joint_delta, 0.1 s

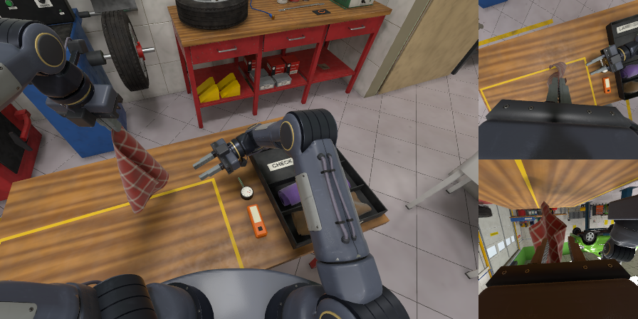R joints -19 73 -14 69 66 88 43, 463 129 160, -49 85 -21, -86 -50 -2, 38. L joints -52 -4 -45 96 -24 71 6, 426 292 395, 31 -2 -95, -4 -100 1, 2. Torso joints 569. Base. Head 0 52. Camera 48 1 755, 61 0 -79, 0 -100 0

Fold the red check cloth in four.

R485538527463521507523497 L500497490495516503434498 B500500500 E500500
